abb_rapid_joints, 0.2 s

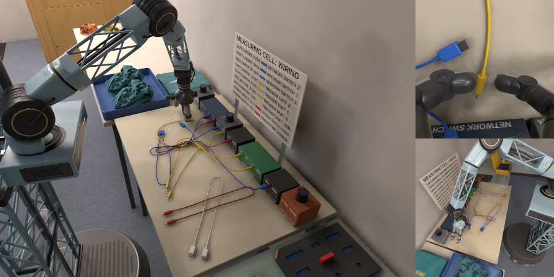R joints -19 60 30 93 -43 39 -20, 609 457 26, 0 0 -100, -3 100 0, 21, tips 0 -22 157, 30 121 160, 0 22 160, -30 124 157. Torso joints 605. Base. Camera 413 -843 909, 19 76 -62, 97 -23 1
MoveAbsJ [-19.4,60.1,29.5,92.8,-43.1,39.0,-20.4], vmax, fine, tool0;
g_MoveTo 20.7;
Set_thumb [0.0,-22.4,157.5];
Set_index [30.3,121.2,160.2];
Set_middle [0.0,21.6,160.1];
Set_ring [-30.3,124.3,157.4];
Set_torso [605.3];
Set_base [0.0,0.0,0.0];

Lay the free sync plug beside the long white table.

MoveAbsJ [-20.6,60.9,27.9,92.6,-42.5,37.6,-16.7], vmax, fine, tool0;
g_MoveTo 15.3;
Set_thumb [0.0,-20.4,157.5];
Set_index [30.3,125.0,156.5];
Set_middle [0.0,17.7,160.1];
Set_ring [-30.3,123.9,157.9];
